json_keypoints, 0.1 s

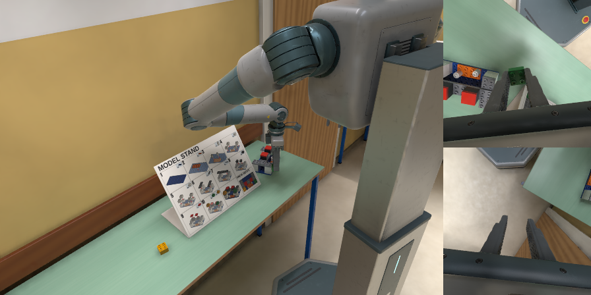R 366 -304 206, 0 0 -100, 83 56 0, 39. L 382 21 95, 0 0 -100, -84 54 0, 30. Base. Camera -449 701 853, 76 -39 -52, -49 -87 -8
{"right": {"points": [366.0, -304.1, 325.6, 341.4, -320.7, 205.5, 390.7, -287.4, 205.6]}, "left": {"points": [381.7, 20.2, 215.4, 360.4, 34.4, 95.4, 402.8, 6.9, 95.3]}, "base": [0.0, 0.0, 0.000]}

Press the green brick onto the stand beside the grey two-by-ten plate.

{"right": {"points": [365.7, -304.0, 325.7, 341.4, -320.5, 205.7, 390.1, -287.5, 205.8]}, "left": {"points": [419.0, -28.9, 226.5, 403.7, -14.9, 106.6, 434.0, -41.8, 106.5]}, "base": [0.1, -0.1, 0.000]}
